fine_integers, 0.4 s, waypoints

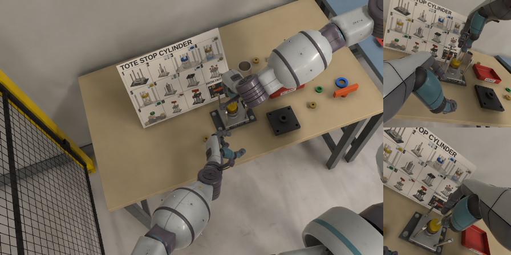R 734 60 174, 8 -2 -100, 97 -22 8, 4, tips 21 43 153, 33 68 155, 8 68 154. L 595 146 98, 3 -77 -64, -100 -3 0, 43, tips 22 -15 153, 22 -101 155, 9 -54 93. Base. Camera 121 445 1350, 44 -14 -89, -52 -85 -12
73427,6020,17431,24015,19204,802,430,2137,4338,15296,3343,6822,15478,827,6794,15449,59452,14611,9789,17329,-16763,8098,4276,2164,-1467,15317,2153,-10118,15452,880,-5448,9303,0,0,0

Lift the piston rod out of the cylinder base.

68071,7134,17447,24067,19058,875,0,2324,5887,14804,3165,6011,15182,795,6145,15155,59421,14619,9818,17328,-16765,8099,4276,2163,-1485,15318,2153,-10135,15453,831,-5447,9290,-12,12,1
